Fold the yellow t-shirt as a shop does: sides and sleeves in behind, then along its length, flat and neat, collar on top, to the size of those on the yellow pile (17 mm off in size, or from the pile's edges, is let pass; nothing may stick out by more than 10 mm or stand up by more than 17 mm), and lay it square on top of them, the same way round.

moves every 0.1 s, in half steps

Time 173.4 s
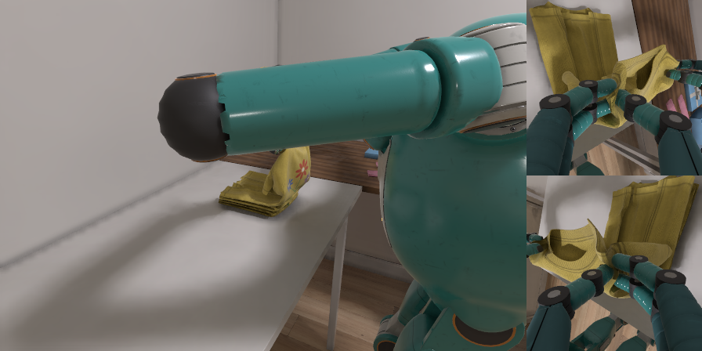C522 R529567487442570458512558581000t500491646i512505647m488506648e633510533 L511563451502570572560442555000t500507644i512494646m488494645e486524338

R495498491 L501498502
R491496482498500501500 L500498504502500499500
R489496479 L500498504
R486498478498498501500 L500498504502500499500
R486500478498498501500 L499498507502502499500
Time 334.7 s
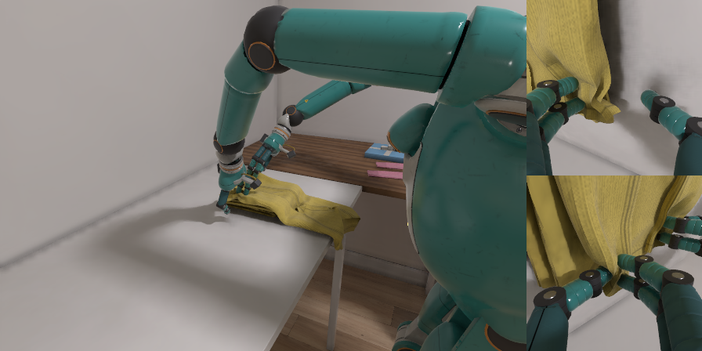C522 R494600491445571457485441421002t500491644i512510646m488509646e592522516 L481607456497589546448538423060t500536646i512457646m488462647e507504381

Li500507500
Li500507500
Li500507500
L500500500504502498500
L498498501511504494500i500507500
L496496505518506491500i500504500m500501500
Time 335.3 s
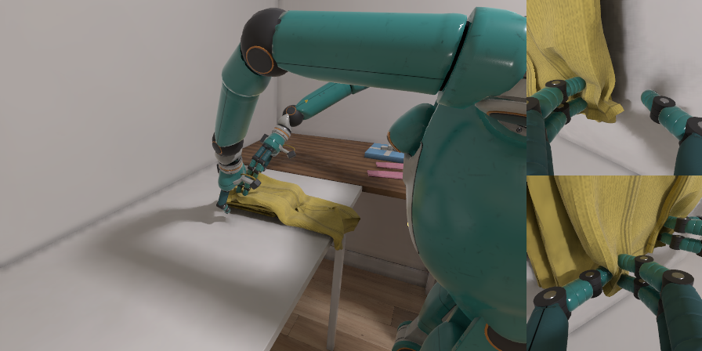C522 R494600491445571457485440421002t500491644i512510646m488509646e592522516 L481606457500587549448542425055t500537646i512464647m488464647e505505378

L494492505520506490500
L497492506518506491500t500499500m500502500
R500500500 L497494508517504493500i500499500
L497498508515504494500i500501500
L497502508511504494500t500495499i500505499m500504499
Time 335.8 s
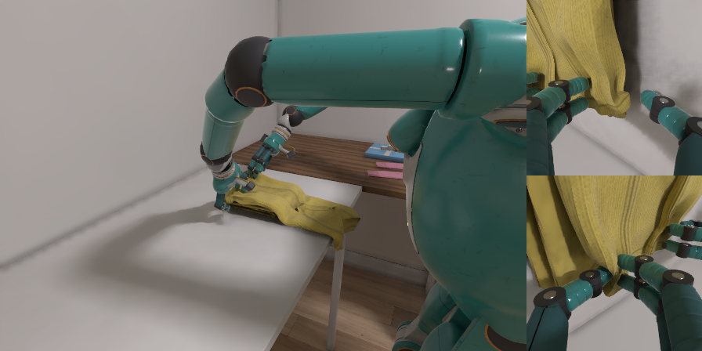C522 R494600491445571457485441421002t500491644i512510646m488509646e592522516 L480605459508579561448555435053t500536646i512466647m488465647e500515368

L497506508509502495500t500495500i500505500m500505500
L500506509507502496500t500495500m500505500
L500508509505500497500t500495499i500504499m500504499
L502506508t500498500i500502500m500502500
L505502506496500502500t500495500i500505500m500505500
